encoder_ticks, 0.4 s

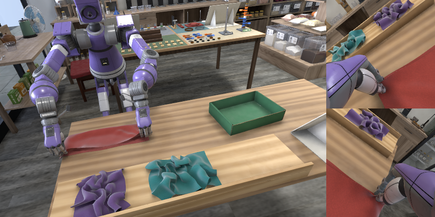R joints 99 21 -64 43 54 -58 21, 728 -203 25, -9 1 -100, 100 0 -9, 0, tips 14 43 124, 22 49 125, 4 49 126, -12 48 122. L joints 100 21 -70 49 53 -59 30, 717 162 23, -10 0 -100, -100 0 10, 0, tips 14 -42 125, 23 -52 126, 4 -50 127, -13 -48 122. Torso joints 383. Base. Camera 1447 140 658, -81 14 -57, 22 97 -7
3180,2289,1321,2532,2658,1392,2283,0,14,43,124,22,49,125,4,49,126,-12,48,122,3189,2283,1247,2603,2654,1376,2390,0,14,-42,125,23,-52,126,4,-50,127,-13,-48,122,383,0,0,2048

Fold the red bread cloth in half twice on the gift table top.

3175,2316,1291,2586,2633,1440,2337,8,15,36,124,21,58,125,4,57,125,-13,57,121,3187,2283,1245,2608,2621,1414,2410,6,15,-37,124,20,-56,125,4,-57,125,-13,-55,121,382,0,0,2048
